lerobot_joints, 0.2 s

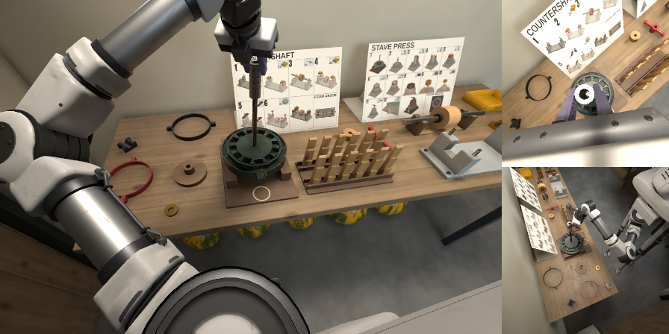R joints -41 103 58 107 85 89 -35, 730 -165 1188, 42 -32 -85, -59 -81 1, 29. Torso joints 630. Base. Camera 245 -20 1418, 63 -17 -76, -26 -96 0
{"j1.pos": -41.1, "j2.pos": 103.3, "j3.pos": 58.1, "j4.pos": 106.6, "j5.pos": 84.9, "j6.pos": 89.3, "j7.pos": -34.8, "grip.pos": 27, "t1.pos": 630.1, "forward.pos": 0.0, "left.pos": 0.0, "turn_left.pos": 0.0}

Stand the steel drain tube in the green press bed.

{"j1.pos": -41.8, "j2.pos": 102.0, "j3.pos": 59.3, "j4.pos": 108.5, "j5.pos": 86.0, "j6.pos": 88.2, "j7.pos": -35.4, "grip.pos": 0, "t1.pos": 630.1, "forward.pos": 0.0, "left.pos": 0.0, "turn_left.pos": 0.0}
